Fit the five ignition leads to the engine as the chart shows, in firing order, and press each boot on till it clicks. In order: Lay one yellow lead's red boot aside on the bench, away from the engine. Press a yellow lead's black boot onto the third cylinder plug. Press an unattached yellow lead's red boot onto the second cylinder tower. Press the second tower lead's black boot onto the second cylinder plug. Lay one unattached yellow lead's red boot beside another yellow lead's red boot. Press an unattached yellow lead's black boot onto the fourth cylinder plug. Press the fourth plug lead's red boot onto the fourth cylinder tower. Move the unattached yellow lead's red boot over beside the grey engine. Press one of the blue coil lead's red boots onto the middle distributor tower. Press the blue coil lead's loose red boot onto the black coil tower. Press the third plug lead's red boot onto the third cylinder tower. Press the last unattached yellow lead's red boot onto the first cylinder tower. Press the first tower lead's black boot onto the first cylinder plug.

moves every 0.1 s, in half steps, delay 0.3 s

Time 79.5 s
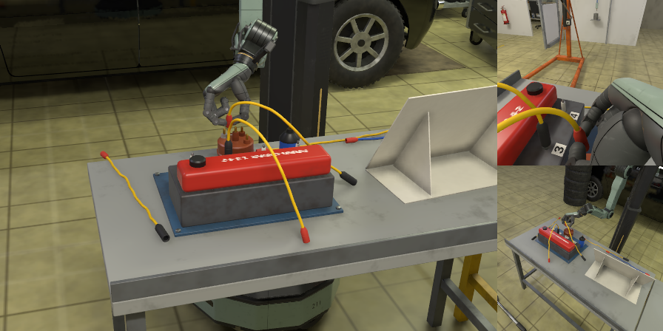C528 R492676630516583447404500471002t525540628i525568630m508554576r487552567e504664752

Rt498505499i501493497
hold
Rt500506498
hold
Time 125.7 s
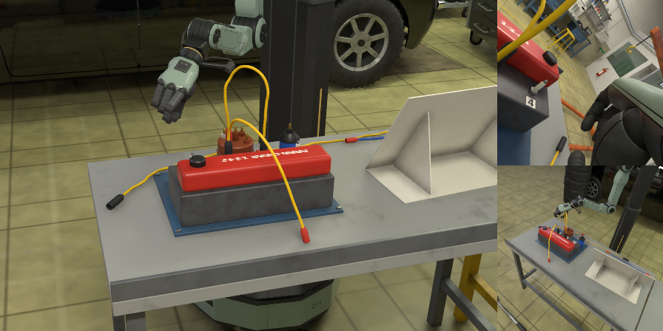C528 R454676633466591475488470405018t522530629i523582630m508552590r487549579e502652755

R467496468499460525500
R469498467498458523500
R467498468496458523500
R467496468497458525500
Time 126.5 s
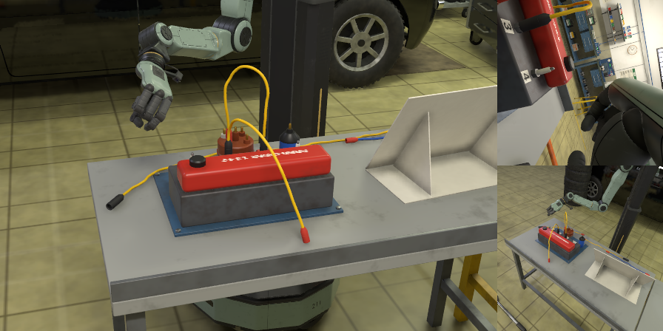C528 R439673617458576450556478420018t522530629i523582630m508552590r487549579e489649738

R466502474492462522500
R471504477494466520500
R478504482495472517500
R488500490498484509500
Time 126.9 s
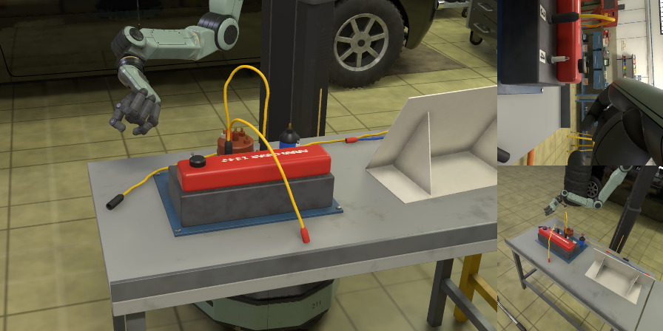C528 R432673610464565434582488443018t522530629i523582630m508552590r487549579e479644730

hold
R500500502
hold
hold
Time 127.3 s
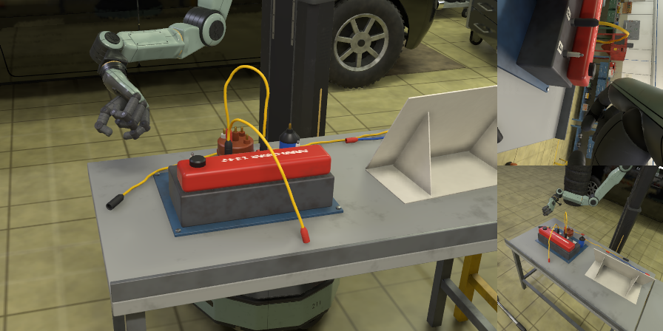C528 R427673606471558424592496462018t522530629i523582630m508552590r487549579e471639723

hold
R500504500
R500516500e500516500
R500530500e500534500
R500542500e500542500
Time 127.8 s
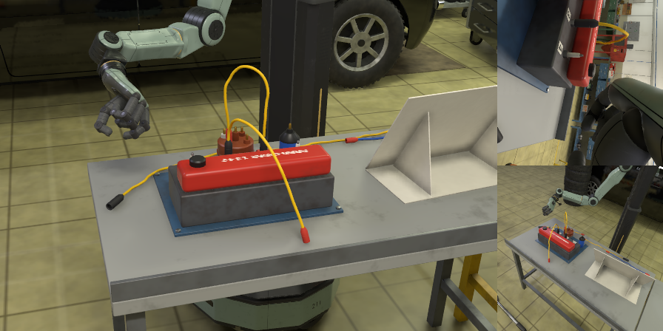C528 R427673606471559425592496462018t522530629i523582630m508552590r487549579e471639723

R500550498e500540500
R500548500e500540500
R500542500e500540500
R500540502e500540500
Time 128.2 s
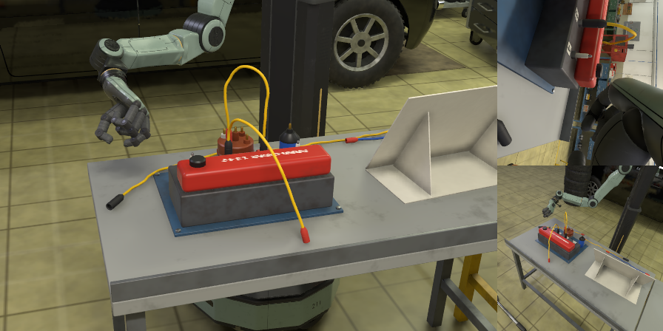C528 R427679606471559425592496462018t522530629i523582630m508552590r487549579e471645723

R500540500e500540500
R500538500e500540500
R500538500e500540500
R500538500e500540500
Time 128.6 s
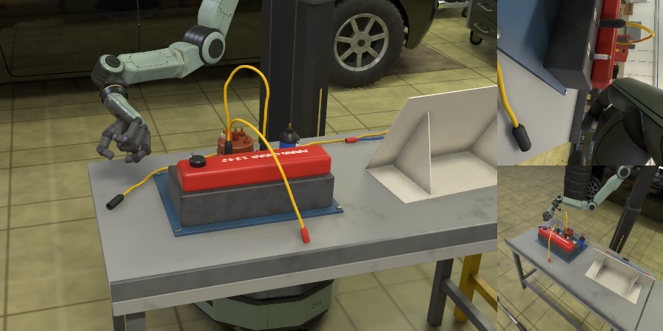C528 R427690606471559425592496462018t522530629i523582630m508552590r487549579e471654723

R500540500e500540500
R500536500e500540500
R500528500e500540500
R500514500e500526500
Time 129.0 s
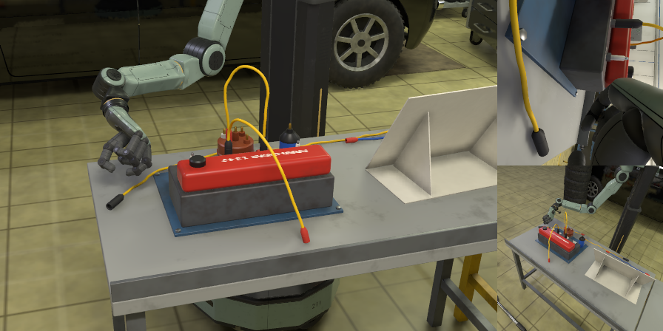C528 R427698606471559425592496462018t522530629i523582630m508552590r487549579e471663723

hold
hold
hold
hold
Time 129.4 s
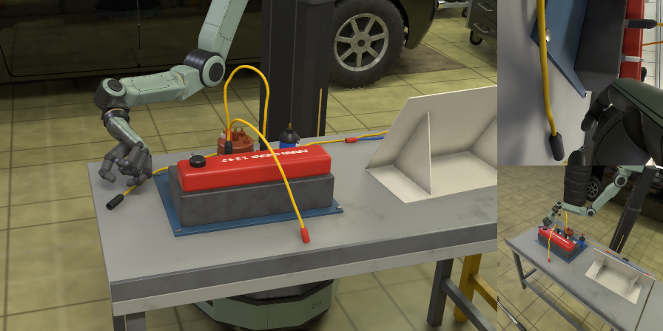C528 R427704606471559425592496462018t522530629i523582630m508552590r487549579e471671723

R500518490
R500532480
R500534478500498500500
R498530480
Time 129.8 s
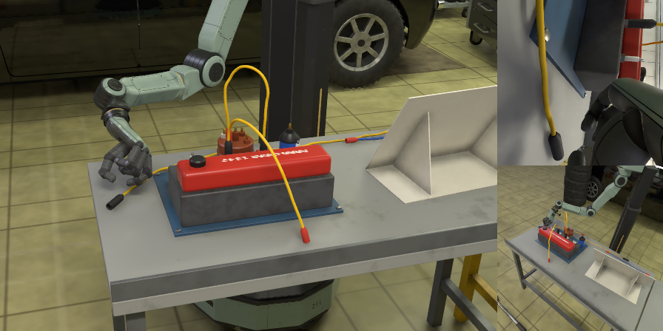C528 R427704606471559425592496462018t522530629i523582630m508552590r487549579e471671723

R497526486
R496520491
hold
hold
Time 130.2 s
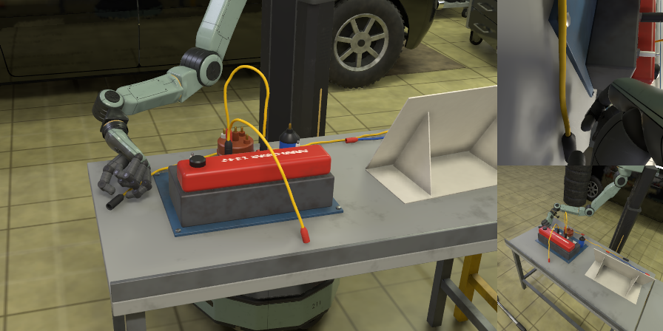C528 R427711602472559424593496462018t522530629i523582630m508552590r487549579e469668719

R500500500
hold
hold
R500502498
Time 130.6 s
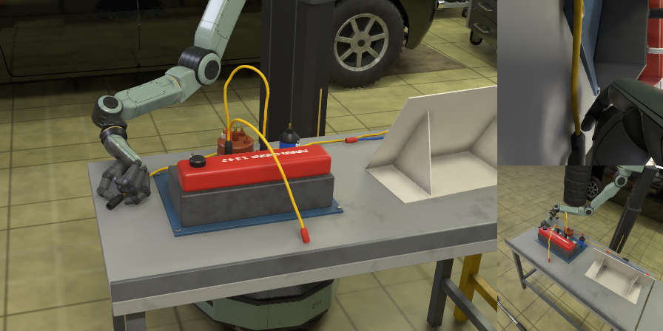C528 R426714600472559424593496462018t522530629i523582630m508552590r487549579e468667718

R499504496t500501500i500498500
R501504496t500504499i500495500
Ri501495500
Rt501504500i501495500
Ri501495500
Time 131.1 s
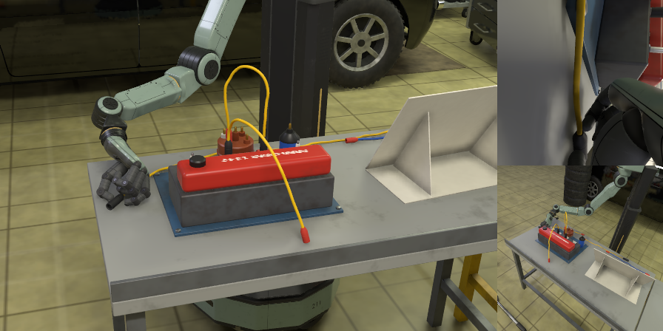C528 R426715600472559424593496462017t522531629i523581630m508552590r487549579e468667717

Rt500502500i500495500
Rt500502500i500495500
Rt500503500i500495500
Rt501504500i501495500
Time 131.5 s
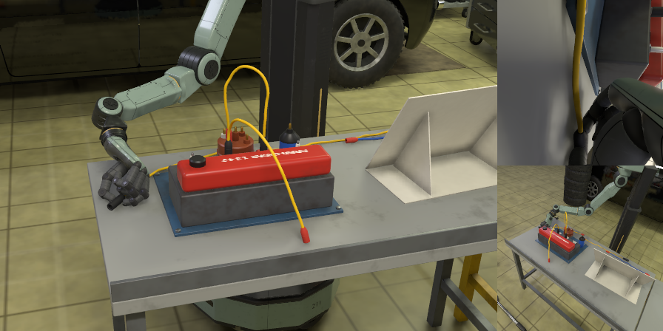C528 R426715600472559424593496462010t522535629i524575631m508552590r487549579e468667717

Rt500499500i500499500
Rt501502498i501497498m500500499r500500499
Rt501506497i501494496m500499496r500500496
Rt501509496i501492495
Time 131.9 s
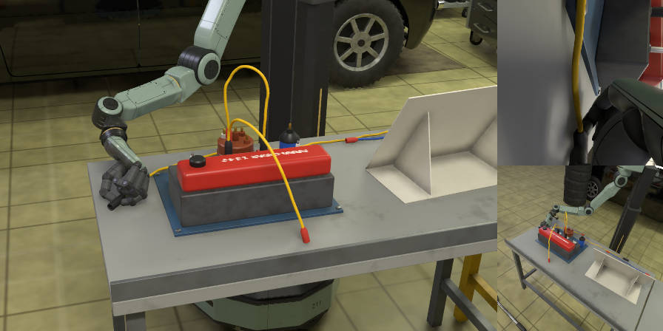C528 R426715600472559424593496462006t522537629i524571631m508552590r487549579e468667717

Ri501493496m500500496r500500496
Rt501506498i501494498m500500496r500500497
Rt500503499i500496499m500500496r500500497
Rm500500496r500500497
